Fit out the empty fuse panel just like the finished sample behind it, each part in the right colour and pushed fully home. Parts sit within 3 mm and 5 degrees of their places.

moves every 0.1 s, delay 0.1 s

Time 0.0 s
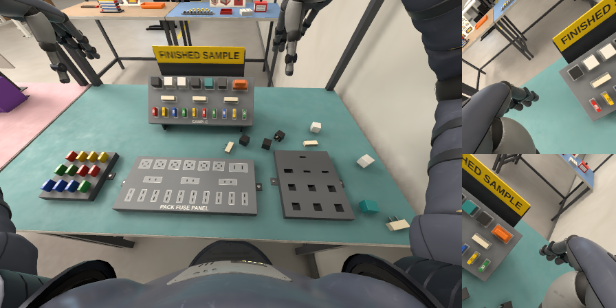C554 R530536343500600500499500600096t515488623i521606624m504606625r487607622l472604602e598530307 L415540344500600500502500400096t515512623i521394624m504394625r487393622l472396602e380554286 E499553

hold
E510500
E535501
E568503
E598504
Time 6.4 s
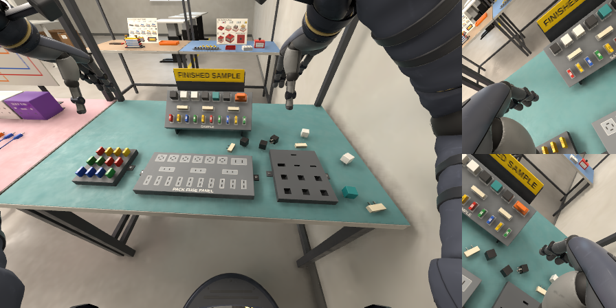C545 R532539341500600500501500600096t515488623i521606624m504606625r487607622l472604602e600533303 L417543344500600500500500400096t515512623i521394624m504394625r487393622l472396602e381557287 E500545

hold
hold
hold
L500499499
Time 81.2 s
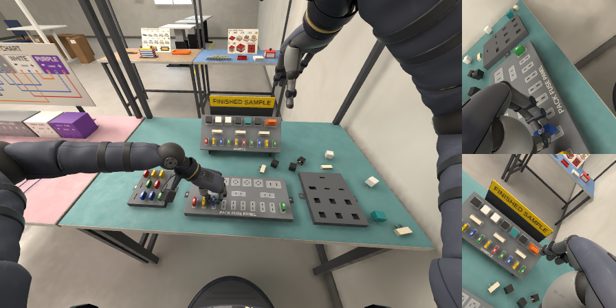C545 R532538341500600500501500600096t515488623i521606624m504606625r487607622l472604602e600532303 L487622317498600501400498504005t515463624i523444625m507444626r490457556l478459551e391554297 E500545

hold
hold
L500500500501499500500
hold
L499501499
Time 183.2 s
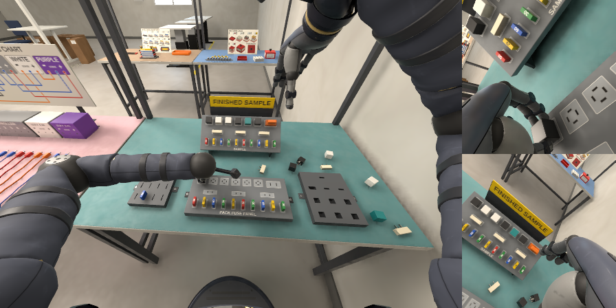C545 R532538341500600500501500600096t515488623i521606624m504606625r487607622l472604602e600533303 L472626344470595501496500400022t514473624i524437625m507436625r490457556l478458551e406572306 E500545

L499512500t504469489
L498513500
hold
hold
L498514500
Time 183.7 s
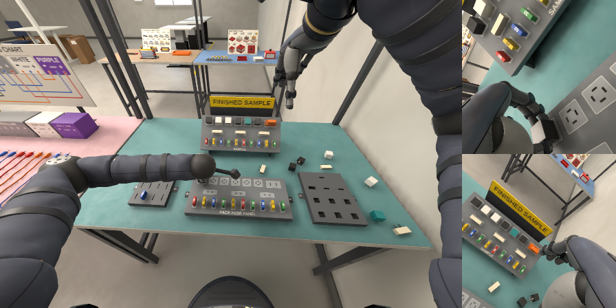C545 R532538341500600500501500600096t515488623i521606624m504606625r487607622l472604602e600533304 L472626345470596502497501400022t513474624i523438625m507437624r490457556l478458550e406573306 E500545

L498515500
L498516499
hold
L498516500
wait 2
L498513499
L498511499
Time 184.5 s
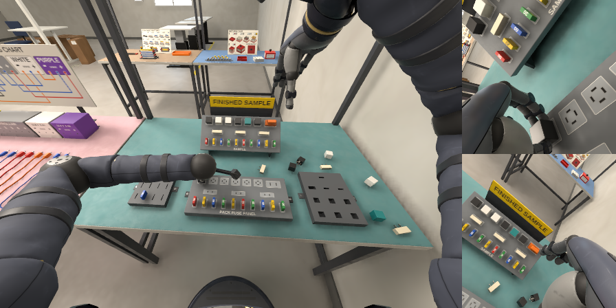C545 R532538341500600500501500600096t515488623i521606624m504606625r487607622l472604602e600533304 L473626345470595502497501400022t512474624i523438625m507437624r490457556l478458550e406573306 E500545

L498508500
L498506499
L498503499e498497499
L498501500e498496500
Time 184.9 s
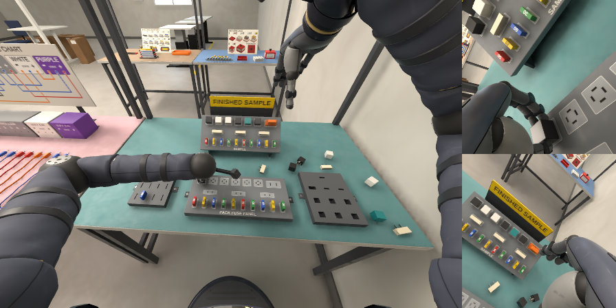C545 R532538341500600500501500600096t515488623i521606624m504606625r487607622l472604602e600532303 L472626344470595501497500400022t513474624i524437625m507436624r490457556l478458550e406572305 E500545

L498499500e498497500
L498497500
L499497500
L499497500
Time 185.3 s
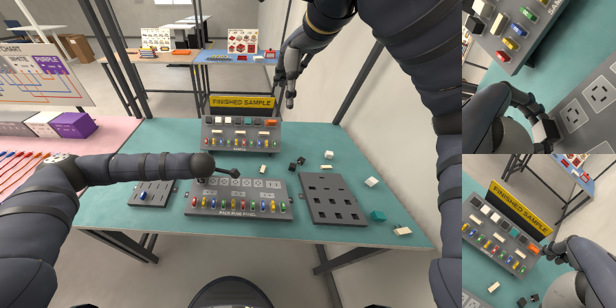C545 R532538341500600500501500600096t515488623i521606624m504606625r487607622l472604602e600532303 L472626343470595500496499400022t515473624i524437625m507436625r490457556l478458550e406571305 E500545

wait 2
L499499500t501484495i499508497m499507497
L499500500t499500500i500501500m500501500
Lt500501500i500498500m500499500
Lt500502500i500497500m500497500
Lt500503500i500496500m500496500
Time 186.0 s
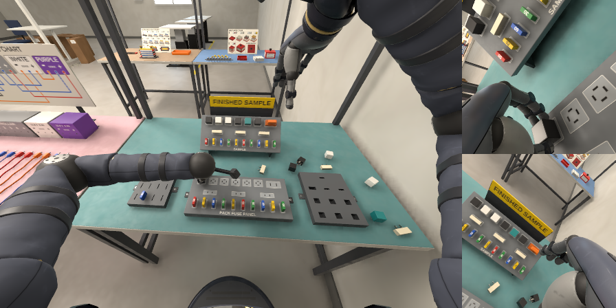C545 R532538341500600500501500600096t515488623i521606624m504606625r487607622l472604602e600533303 L472626344470595500496499400026t515476624i524435626m508434625r490457556l478458550e406572305 E500545

Lt500507500i500492500m500492500r500501502l500501501
Lt500505500m499494500r500500504l501502505
L500497500t500502500r500501504l501501504
L500493499r500502507l501502504
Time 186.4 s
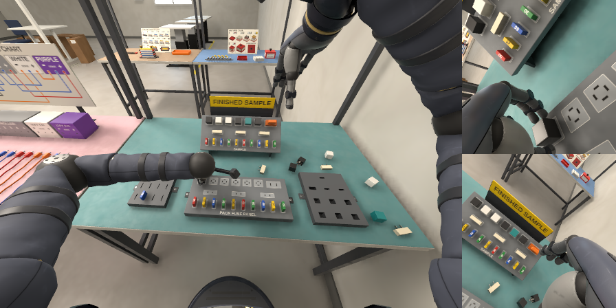C545 R532538341500600500501500600096t515488623i521606624m504606625r487607622l472604602e600533303 L472626343470595500496499400039t515481624i524427626m507427625r490457559l478460553e406571305 E500545

L501487499i499500500l501501504
L502481499r500500503l500501504
L505480498r500500502
L506482497l500500502
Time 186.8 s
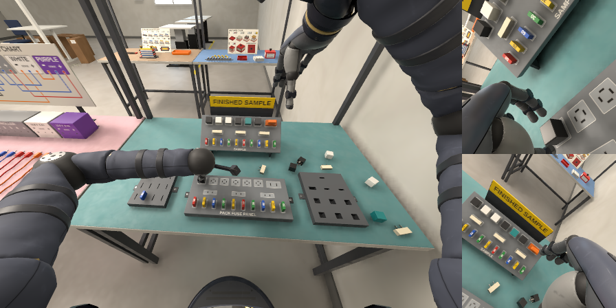C545 R532538341500600500501500600096t515488623i521606624m504606625r487607622l472604602e600533303 L473619343470595501496499400039t515480624i523427626m506427625r490459564l478461558e406569306 E500545

L505487497
L503491498r500501501
L502495499
hold
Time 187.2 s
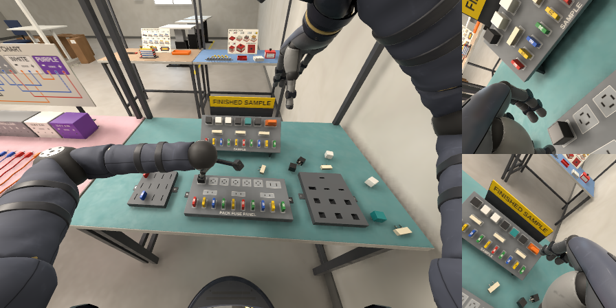C545 R532538341500600500501500600096t515488623i521606624m504606625r487607622l472604602e600533303 L474614342470595500496499400039t515480624i523427626m506427625r490460566l478461560e407567307 E500545

hold
hold
L500500500t500501500i500497500m500501499
Lt500509502i498488502m499513492
Lt500521501i496481501m499527473
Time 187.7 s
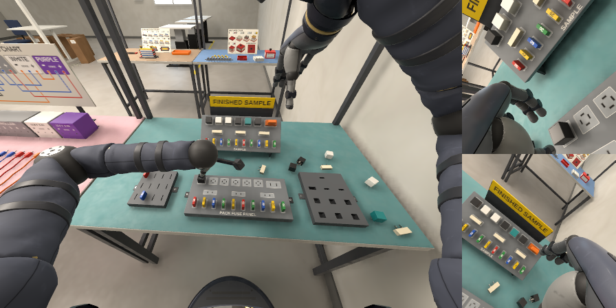C545 R532538341500600500501500600096t515488623i521606624m504606625r487607622l472604602e600533303 L475614342470595500496499400041t515483625i523422626m506430623r490460566l478461560e408567307 E500545

Lt501526499i495474498m499527462
Lt500523497i494481497m501514464
Li495487497m501502478
Lt500506498m501501491
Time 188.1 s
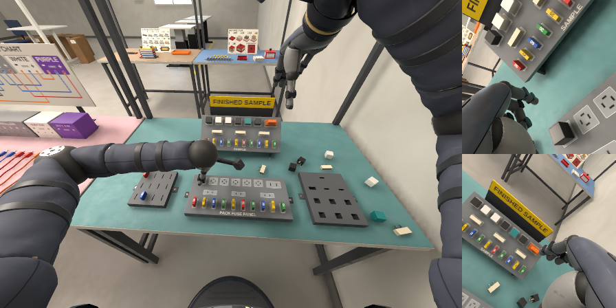C545 R532538341500600500501500600096t515488623i521606624m504606625r487607622l472604602e600533303 L475614342470595500496499400070t515511623i516396624m506455580r490460566l478461560e408567307 E500545

Lm500501494
hold
B500500494
B500500481
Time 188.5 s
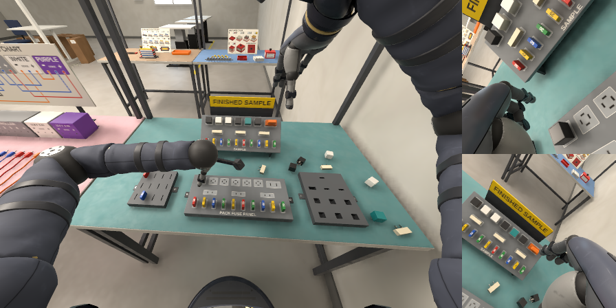C545 R533538341500600500501500600096t515488623i521606624m504606625r487607622l472604602e600533303 L475614342470595500496499400072t515512623i515394624m506456574r490460566l478461560e408567307 E500545

L501500500 B500500464
R503500499 L503499500 B500500449
R504500499 B500500439
B500500433
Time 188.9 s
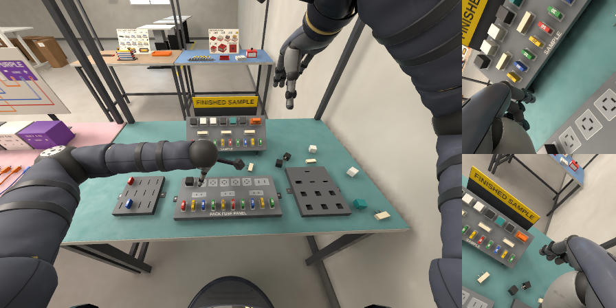C545 R533538340500600500501500600096t515488623i521606624m504606625r487607622l472604602e600533303 L475614342470595500496499400072t515512623i515394624m506456574r490460566l478461560e408567307 E500545

L501500500500501500500 B500500432
B500500436
L499500499 B500500445
B500500458
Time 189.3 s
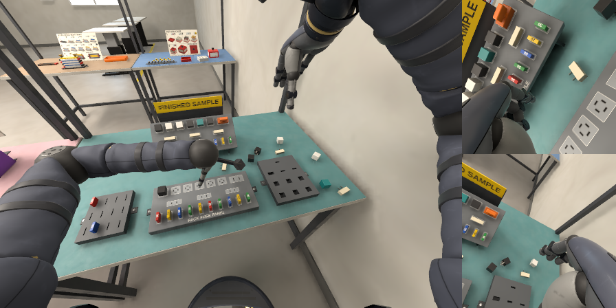C545 R533538340500600500501500600096t515488623i521606624m504606625r487607622l472604602e600533303 L475614342470595501495499400072t515512623i515394624m506456574r490460566l478461560e408567307 E500545

B500500473
R498500500 L498500500
R497500501 L497500500500499500500
hold
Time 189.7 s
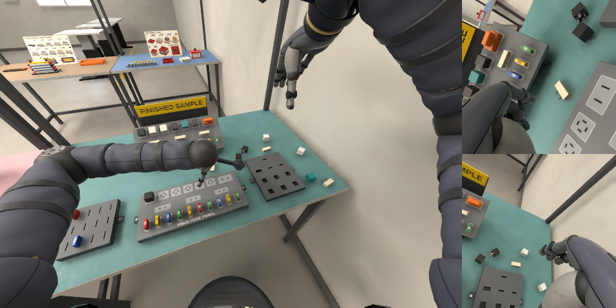C545 R533539341500600500501500600096t515488623i521606624m504606625r487607622l472604602e600533303 L475614342470595500496499400072t515512623i515394624m506456574r490460566l478461560e408567307 E500545

hold
hold
hold
hold
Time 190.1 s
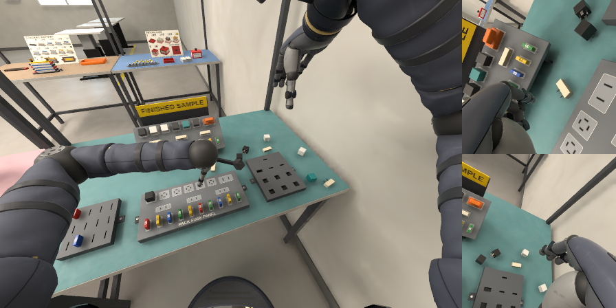C545 R533539341500600500501500600096t515488623i521606624m504606625r487607622l472604602e600533303 L475614342470595500496499400072t515512623i515394624m506456574r490460566l478461560e408567307 E500545

hold
hold
hold
hold
hold
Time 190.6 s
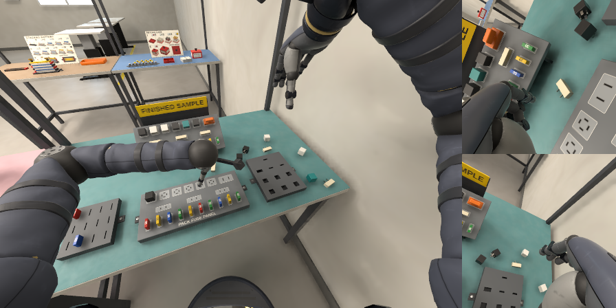C545 R533539341500600500501500600096t515488623i521606624m504606625r487607622l472604602e600533303 L475614342470595500496499400072t515512623i515394624m506456574r490460566l478461560e408567307 E500545

hold
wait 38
L502501504500500503500t500496502i500502501
L504501509500500506500t500484502i500510502
L507502514501499510500t500483502i500511502
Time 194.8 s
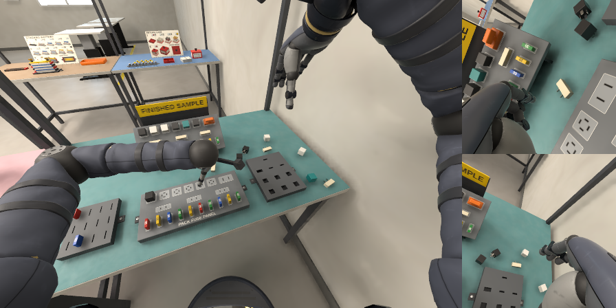C545 R533538341500600500501500600096t515488623i521606624m504606625r487607622l472604602e600533303 L475614343467594500496499400070t515510623i515395624m506456574r490460566l478461560e411567309 E500545

L509503518501499513500t500487500i500513500
L510504520501500514500t500491500i500511500
L510504520501500514500t500496500i500511500
L509504520501499514500t500495500i500506500
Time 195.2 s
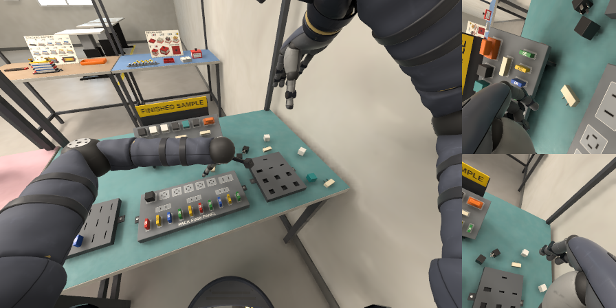C545 R533539341500600500501500600096t515488623i521606624m504606625r487607622l472604602e600533303 L478615351450587501497499400044t515493625i515412625m506456574r490460566l478461560e424565314 E500545

L509505520501499514500t500499500i501500500
L509508519501500512500t500491500i500507500m500500499r500500499l501500499
L508512517501500510500t500499500i500502500m501500500r500499500l501500500
L505518515501500506500t500494499i500509499r500500499e519504501
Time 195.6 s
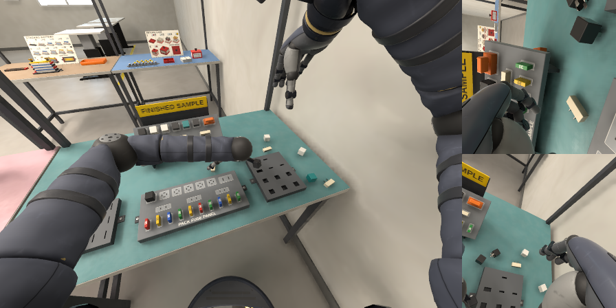C545 R533539341500600500501500600096t515488623i521606624m504606625r487607622l472604602e600533303 L481618360434575501499500400035t515487625i515419626m506456574r490460566l479461559e437566316 E500545

L503521511t500503500i500498500m500500501r500500501
L501518508t500502500
L501512505
L500505503
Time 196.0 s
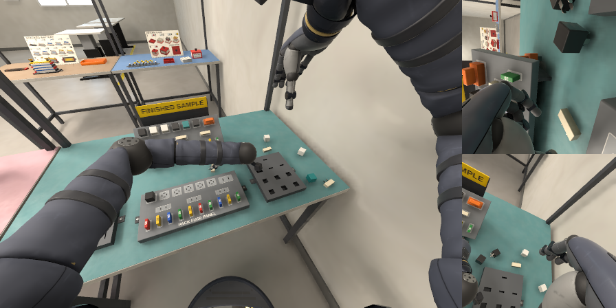C545 R533539341500600500501500600096t515488623i521606624m504606625r487607622l472604602e600533303 L483626364431573501499500400036t515488625i515419625m506456574r490460566l479461560e441569316 E500545

L500502500
hold
hold
L500502500
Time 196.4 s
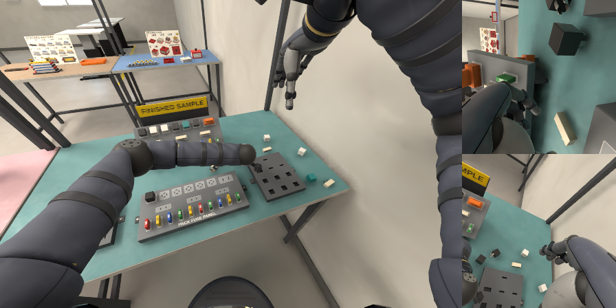C545 R533539341500600500501500600096t515488623i521606624m504606625r487607622l472604602e600533303 L483627365431573501499500400036t515488625i515418626m506456575r490460566l479461560e441569316 E500545

L500504500
L499507500
L499509500500501500500
L499510500
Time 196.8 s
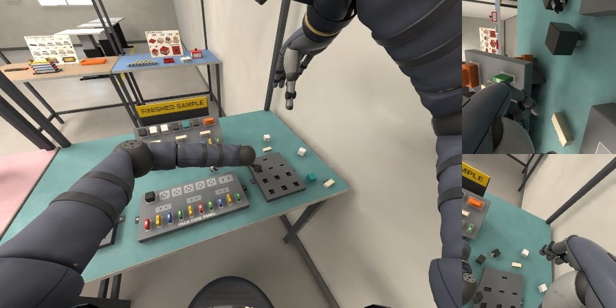C545 R533539341500600500501500600096t515488623i521606624m504606625r487607622l472604602e600533303 L482629365432573501498500400036t515488625i515418626m506456575r490460566l479461560e441571316 E500545

L499510500
L500509499
L500508499
L500506500
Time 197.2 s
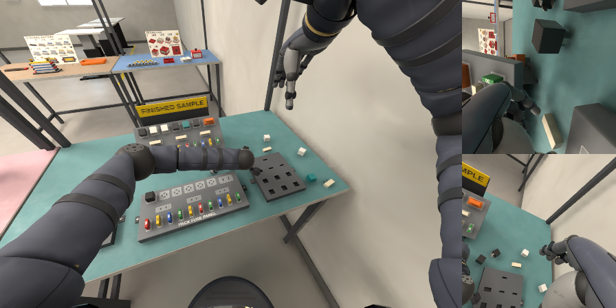C545 R533539341500600500501500600096t515488623i521606624m504606625r487607622l472604602e600533303 L482633365432573502498500400036t515488625i515418626m506456575r490460566l479461560e442573315 E500545

L500504500
hold
hold
hold
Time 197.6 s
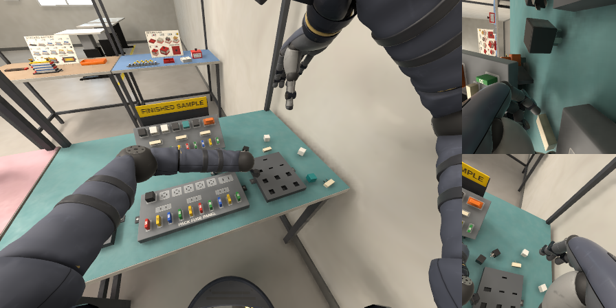C545 R533539341500600500501500600096t515488623i521606624m504606625r487607622l472604602e600533303 L482635365432573502498500400036t515488625i515418626m506456575r490460566l479461560e442574315 E500545

L501501500
L502501500
L502501500
hold
hold
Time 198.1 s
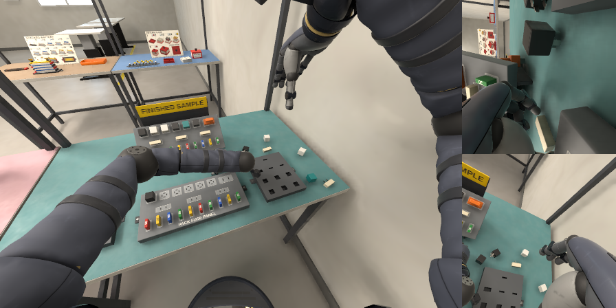C545 R533539341500600500501500600096t515488623i521606624m504606625r487607622l472604602e600533303 L483635365432573502498500400036t515488625i515418626m506456575r490460566l479461560e443574315 E500545

hold
Lt500495500i500505500
hold
Lt500495500i500505500
Lt501496500i500505500
Lt501496500i500505500
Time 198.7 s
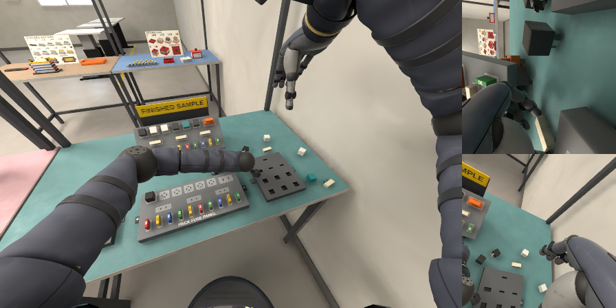C545 R533539341500600500501500600096t515488623i521606624m504606625r487607622l472604602e600533303 L483635365432573502498500400030t514484625i515423626m506456575r490460566l479461560e443574315 E500545

Li500506500
Li500504499r500500499
Lt501491498i501508498m500500497r500500498l500499498
Lt501485497i501513497r500500497l500500497
L500498500m500500497r500500497
